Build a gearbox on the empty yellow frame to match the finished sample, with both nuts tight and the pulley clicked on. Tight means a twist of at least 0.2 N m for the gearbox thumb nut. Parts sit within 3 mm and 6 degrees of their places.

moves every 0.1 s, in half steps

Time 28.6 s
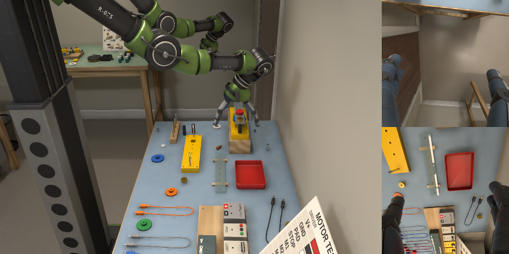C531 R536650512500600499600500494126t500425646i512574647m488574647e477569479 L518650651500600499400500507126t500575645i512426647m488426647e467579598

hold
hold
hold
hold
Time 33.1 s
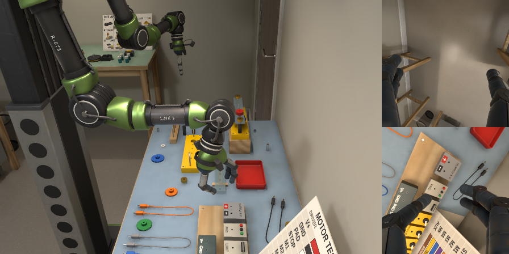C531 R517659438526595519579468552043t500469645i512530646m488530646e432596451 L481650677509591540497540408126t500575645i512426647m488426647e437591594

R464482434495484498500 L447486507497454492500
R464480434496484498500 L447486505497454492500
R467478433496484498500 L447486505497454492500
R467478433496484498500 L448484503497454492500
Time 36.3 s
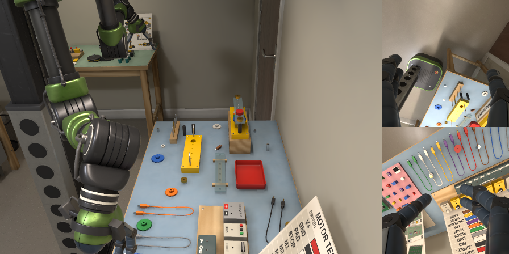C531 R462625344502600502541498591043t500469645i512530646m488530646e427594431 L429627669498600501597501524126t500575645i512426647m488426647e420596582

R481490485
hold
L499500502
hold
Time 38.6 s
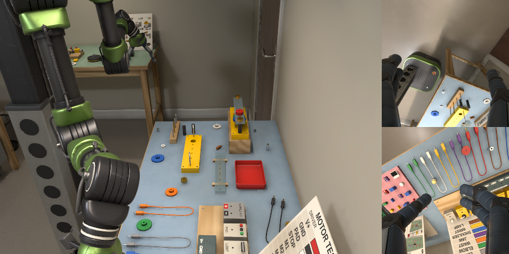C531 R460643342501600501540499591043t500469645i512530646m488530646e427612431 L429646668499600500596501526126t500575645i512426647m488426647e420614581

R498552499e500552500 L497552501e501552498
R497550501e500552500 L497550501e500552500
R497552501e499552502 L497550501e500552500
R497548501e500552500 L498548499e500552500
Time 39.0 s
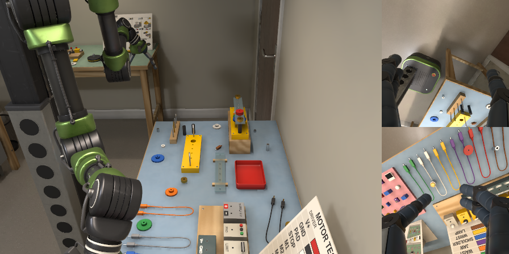C531 R460652342501600501540499591043t500469645i512530646m488530646e427621431 L428655668499600500596501526126t500575645i512426647m488426647e420623582

R498550499e500552500 L498550499e501552498
R500550500e500552500 L500552500e501552498
R500552500e500552500 L500552500e501552498
R500550500e500552500 L500552500e500552500
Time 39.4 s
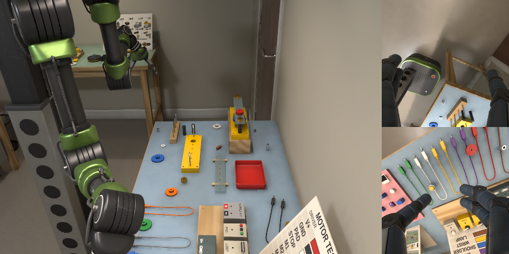C531 R460661342501600501540499591043t500469645i512530646m488530646e427630431 L428664668499600500596501526126t500575645i512426647m488426647e420632581

R498552499e500552500 L497552501e500552500
R498550499e500552500 L497550501e500552500
R498552499e500552500 L497550501e500552500
R497550501e500552500 L498550499e501552498
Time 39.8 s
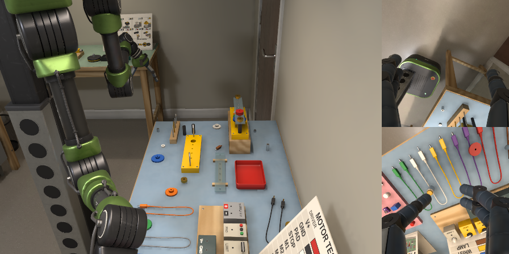C531 R460670342501600501540499591043t500469645i512530646m488530646e427639431 L428673668499600500596501526126t500575645i512426647m488426647e420641582

R497548501e500552500 L498550499e501552498
R497542501e501552498 L500544500e500552500
R500532500e502544496 L500532500e499546502
R500520500 L499518502
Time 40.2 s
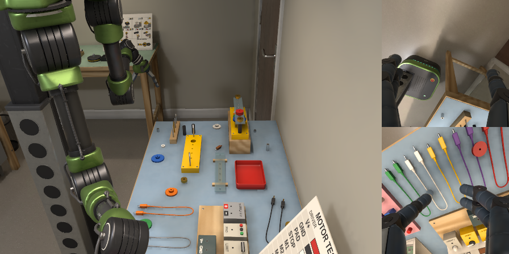C531 R460678342501600501540499591043t500469645i512530646m488530646e427647430 L428680668499600500596501526126t500575645i512426647m488426647e420649582

hold
hold
hold
R500504489 L498502499
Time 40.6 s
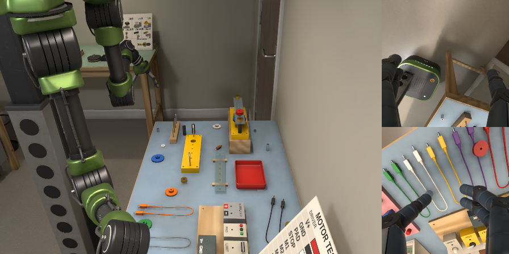C531 R460679342501600501540499591043t500469645i512530646m488530646e427649430 L428681669499600500596501526126t500575645i512426647m488426647e420651582

R503508477
R511512461
R516516450
R516520446
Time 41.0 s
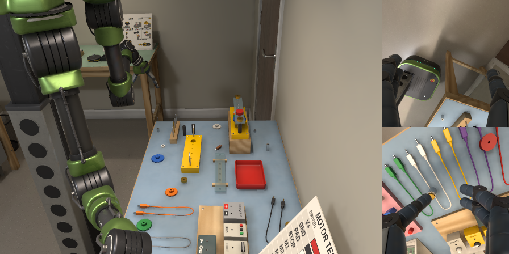C531 R461681337501600501540499591043t500469645i512530646m488530646e429647426 L428681669499600500596501526126t500575645i512426647m488426647e420651582

R515524447
R512534453
R510544458497500501500
R506546468
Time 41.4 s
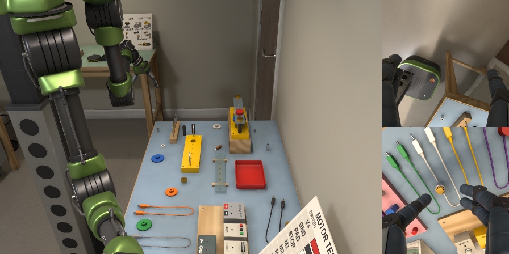C531 R464686328500600501540499591043t500469645i512530646m488530646e432644419 L428681668499600500596501526126t500575645i512426647m488426647e420651582

R503544479
R499534487
R499524493
R499514497
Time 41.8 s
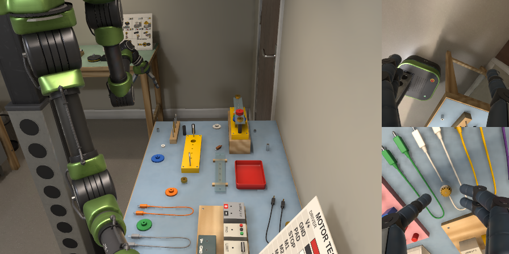C531 R464693325500600500540500591043t500469645i512530646m488530646e433643418 L428681668499600500596501526126t500575645i512426647m488426647e420651582

hold
hold
hold
hold
R498506499t500501500
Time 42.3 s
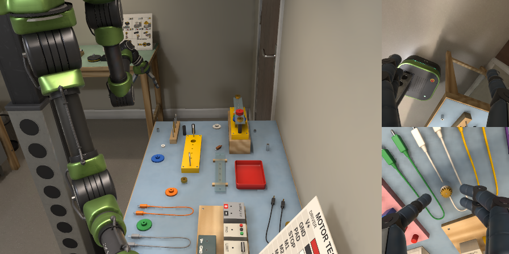C531 R465694325500600500540500591043t500469645i512530646m488530646e433643418 L428681668499600500596501526126t500575645i512426647m488426647e420651582

R498512499t500508498i500495499m500495499
R498522499t500503500i500498500m500498500
R498528499t500507499i500495500m500495500
R498530499t500515496i500488498m500488498
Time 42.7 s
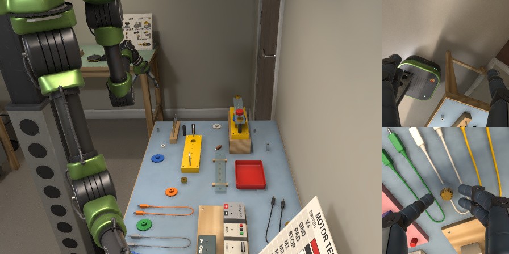C531 R465697325500600500540500591036t500474645i512527646m488527646e433643418 L428681668499600500596501526126t500575645i512426647m488426647e420651582

R498526499t500502500i500499500m500499500
R501520498t500494502i500502501m500502501
R500514500
hold
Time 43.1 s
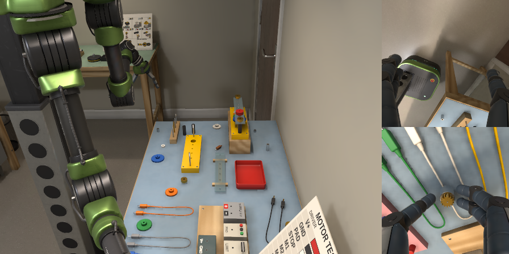C531 R465701324500600500540500591033t500475645i512525646m488525646e433643417 L428681668499600500596501526126t500575645i512426647m488426647e420651582

Rt500498500
R498500499
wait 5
R497498501
hold
hold
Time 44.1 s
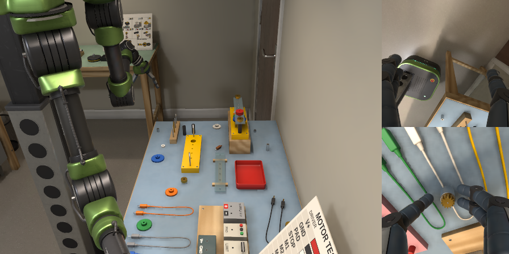C531 R464702324500600500540500591036t500473645i512526647m488526647e433643417 L428681668499600500596501526126t500575645i512426647m488426647e420651582

hold
Rt500504500i500496500m500496500
Rt500505500i500495500m500495500
Rt500505500i500495500m500495500
Rt500505500i500495500m500495500
Rt500505500i500495500m500495500
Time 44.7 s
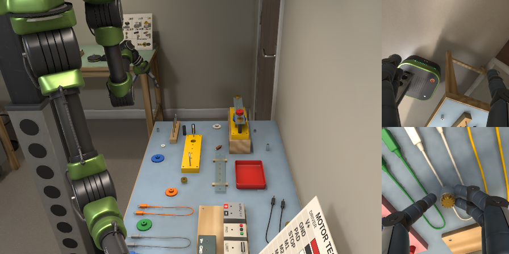C531 R464702324500600500540500591025t500478645i512521647m488521647e433643417 L428681668499600500596501526126t500575645i512426647m488426647e420651582

Rt500505500i500495500m500495500
Rt500505500i500495500m500495500
Rt500500501i500495500m500499500
Rt500499500i500495500
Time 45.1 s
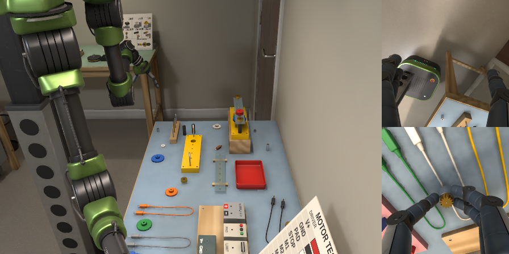C531 R464702324500600500540500591017t500482646i512516647m488518647e433643417 L428681668499600500596501526126t500575645i512426647m488426647e420651582

Ri500495500
Rt500508497i500497498m500495498
Rt500513495i500495497m500491497
Rt500512496m500492498
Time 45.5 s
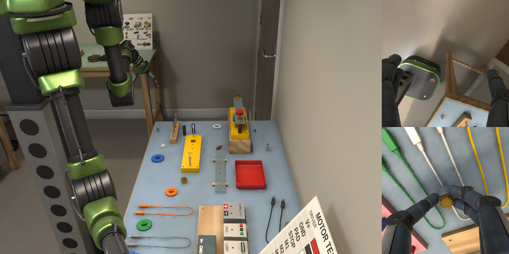C531 R464702324500600500540500591015t500483645i512513646m488517647e433643417 L428681668499600500596501526126t500575645i512426647m488426647e420651582

Rt500511496i500493497m500491497
Rm500490497
R499486502i500492497m500489496
R499466502t500511496
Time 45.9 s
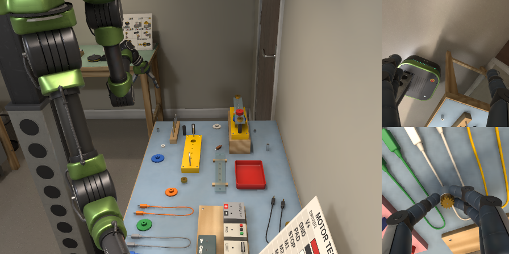C531 R464701324500600500540500591014t500484645i512514646m488517647e433643417 L428681668499600500596501526126t500575645i512426647m488426647e420651582

R501438503
R502408505500498500500m500489496
R511396520500494500500i500492497m500488496
R522402545500490500500t500512496i500491497
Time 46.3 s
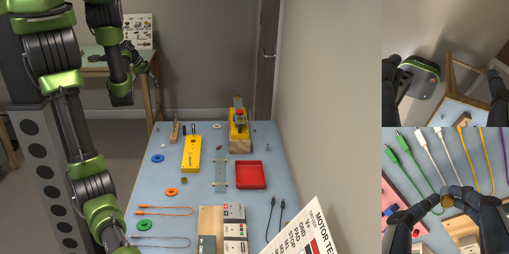C531 R465688325500600500539500592014t500484645i512513646m488517647e433643418 L428681668499600500596501526126t500575645i512426647m488426647e420651582

R536426571502486501500t500514495i500490496m500486495
R550454590502482501500
R557476602502478501500
R560488606501476498500
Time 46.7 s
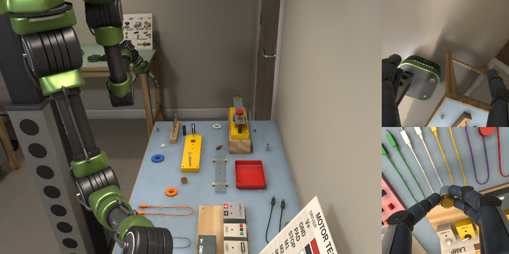C531 R473678339500600500530500595014t500484645i512513646m488517647e433646425 L428681668499600500596501526126t500575645i512426647m488426647e420651582

R559492608501476498500
R559494608501478498500
R559492609502478501500
R558492611502476501500
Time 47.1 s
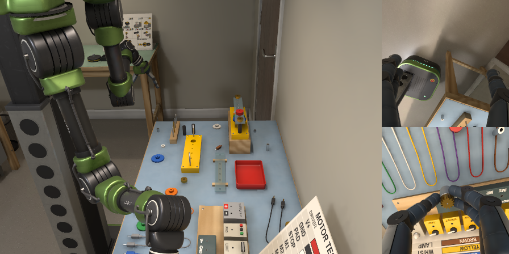C531 R484677358500600499516501599014t500485645i512513646m488517647e431649435 L428681669499600500596501526126t500575645i512426647m488426647e420651582

R555490612503476499500
R551494612503474499500
R547492611501474498500
R544492612501472498500
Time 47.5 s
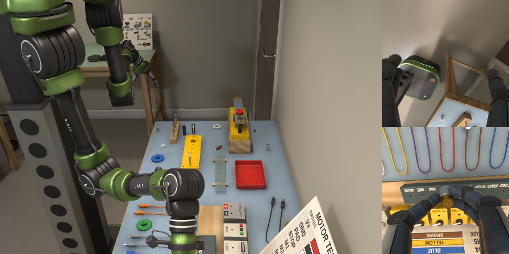C531 R493676378500600500501500600013t500485645i512513646m488517647e429651443 L428681669499600500596501526126t500575645i512426647m488426647e420651582

R542492613503472499500
R543494615502472501500
R541496615502470501500
R538494616500470500500
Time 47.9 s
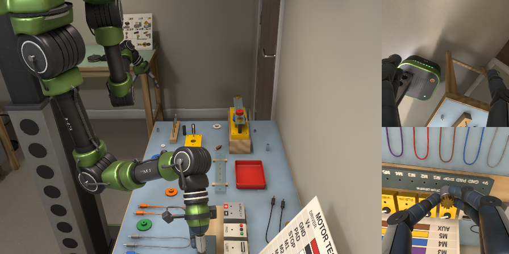C531 R501674398500600499484500599013t500485645i512513646m488517647e426652448 L428681669499600500596501526126t500575645i512426647m488426647e420651582

R536494617503470499500
R534494620503468499500
R534496620503468499500
R534498620503468499500
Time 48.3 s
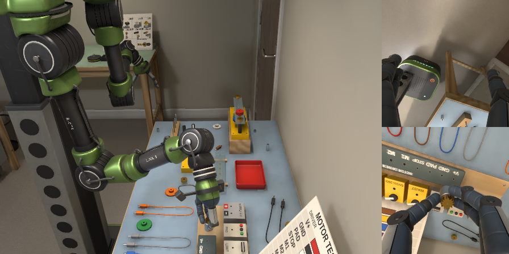C531 R508674419500600499465500594013t500485645i512513646m488517647e424652451 L428681669499600500596501526126t500575645i512426647m488426647e420651582

R530498619503468499500
R526498619503468499500
R519496620503468499500
R514496620500468500500
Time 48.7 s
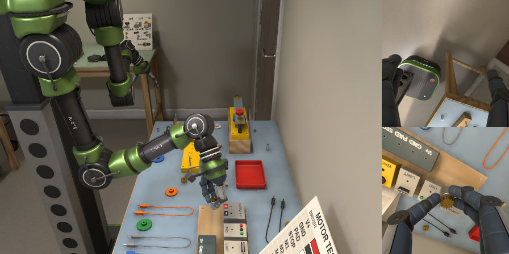C531 R513673440500600500448500585013t500485645i512513646m488517647e424652454 L428681669499600500596501526126t500575645i512426647m488426647e420651582

R507496621500468500500
R503496620502470501500
R498496622503470499500t500513495m500485494
R495498625503472499500
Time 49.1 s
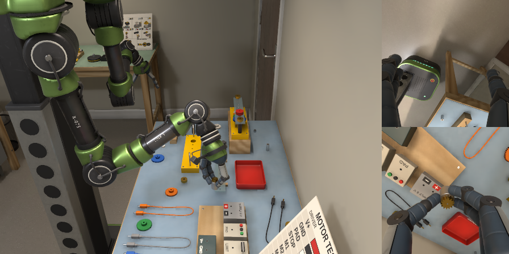C531 R514673461500600499433500574013t500485645i512513646m488517647e425652456 L428682669499600500596501526126t500575645i512426647m488426647e420651582

R490500625503472499500
R487500623502472501500
R483500622502472501500
R479500620502474501500
